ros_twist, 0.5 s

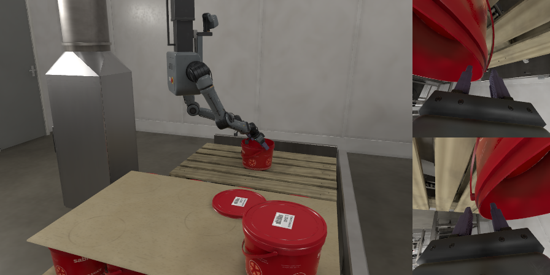R 601 -71 644, 64 0 -77, 0 100 0, 42. L 601 177 644, 64 0 -77, -1 100 -1, 40. Base. Camera -483 -2108 1412, 28 92 -29, 96 -29 0

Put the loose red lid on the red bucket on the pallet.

right_twist: {linear: {x: -0.025, y: -0.020, z: 0.099}, angular: {x: 0.00, y: -0.02, z: 0.01}}
right_gripper: {position: 0.036}
left_twist: {linear: {x: -0.027, y: -0.004, z: 0.098}, angular: {x: 0.00, y: -0.01, z: 0.00}}
left_gripper: {position: 0.036}
cmd_vel: {linear: {x: 0.000, y: 0.000}, angular: {z: 0.000}}
